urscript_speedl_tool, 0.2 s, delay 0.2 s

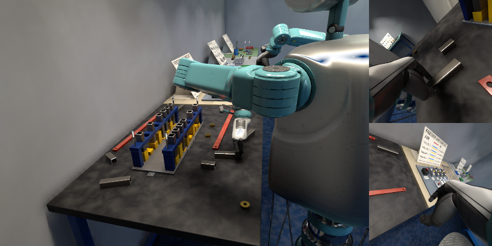R 367 279 1175, 0 100 0, -25 0 97, 28, tips 15 17 124, 15 76 125, 6 43 74. L 166 483 788, 0 100 0, 23 0 97, 9, tips 15 -30 123, 15 -64 124, 6 -44 66. Base. Camera 502, -3 39 92, 100 8 0

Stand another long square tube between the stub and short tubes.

speedl(in_tool([0.000, 0.000, 0.000, 0.00, 0.00, 0.00]), a=5) # right
rq_move(180) # right
set_thumb([0.000, 0.000, 0.000]) # right
set_index([0.000, 0.000, 0.000]) # right
set_middle([0.000, 0.000, 0.000]) # right
speedl(in_tool([0.003, -0.003, -0.034, -0.03, -0.03, 0.00]), a=5) # left
rq_move(255) # left
set_thumb([0.000, 0.000, 0.000]) # left
set_index([0.000, 0.000, 0.000]) # left
set_middle([0.000, -0.005, -0.007]) # left
set_base([0.000, 0.000, 0.00])
